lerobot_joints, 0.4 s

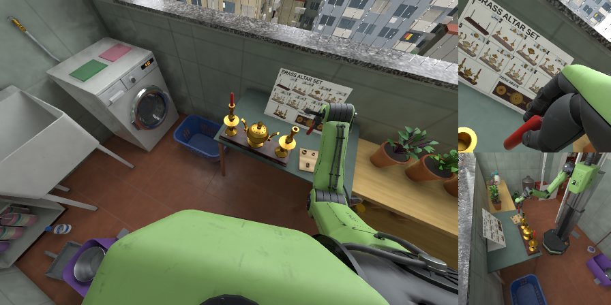R joints 26 15 92 -79 20, 623 -292 338, 8 -3 -100, 92 -37 9, 10, tips 14 32 124, 24 57 126, 6 57 125, -10 43 55. Torso joints 852. Base. Camera 114 11 888, 47 9 -88, 18 -98 0
{"j1.pos": 26.2, "j2.pos": 14.8, "j3.pos": 92.2, "j4.pos": -78.8, "j5.pos": 20.2, "grip.pos": 10, "thumb_x.pos": 14.3, "thumb_y.pos": 32.3, "thumb_z.pos": 124.5, "index_x.pos": 23.7, "index_y.pos": 57.4, "index_z.pos": 125.9, "middle_x.pos": 6.3, "middle_y.pos": 56.9, "middle_z.pos": 125.2, "ring_x.pos": -10.0, "ring_y.pos": 42.8, "ring_z.pos": 55.3, "t1.pos": 851.9, "forward.pos": 0.0, "left.pos": 0.0, "turn_left.pos": 0.0}

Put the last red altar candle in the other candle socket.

{"j1.pos": 30.6, "j2.pos": 9.3, "j3.pos": 102.3, "j4.pos": -93.2, "j5.pos": 12.7, "grip.pos": 0, "thumb_x.pos": 16.3, "thumb_y.pos": 46.0, "thumb_z.pos": 120.6, "index_x.pos": 22.0, "index_y.pos": 48.6, "index_z.pos": 122.8, "middle_x.pos": 6.1, "middle_y.pos": 52.3, "middle_z.pos": 123.2, "ring_x.pos": -10.0, "ring_y.pos": 42.5, "ring_z.pos": 55.5, "t1.pos": 851.8, "forward.pos": 0.0, "left.pos": 0.0, "turn_left.pos": 0.0}
